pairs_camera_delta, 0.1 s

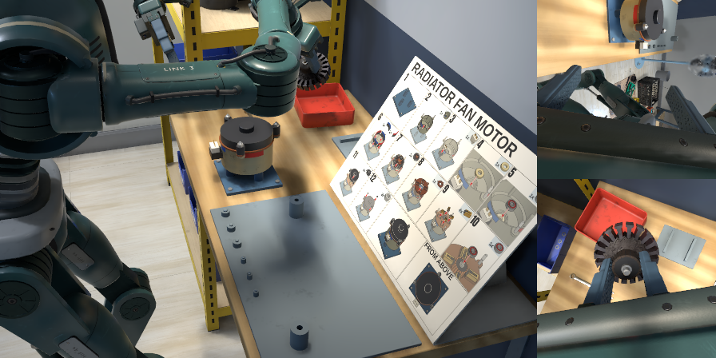R 79 -243 1260, 35 40 84, 79 36 -50, 33. L -205 -257 1291, 40 89 -23, -4 -23 -97, 110. Base. Camera 711, 1 -82 -57

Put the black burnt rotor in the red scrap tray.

R: position x=+6 y=-11 z=+30 rotation rx=+2.7 ry=+0.1 rz=-2.7 grip=-17 | L: position x=+0 y=+0 z=+0 | base forward=+0 left=+0 turn_left=+0.0
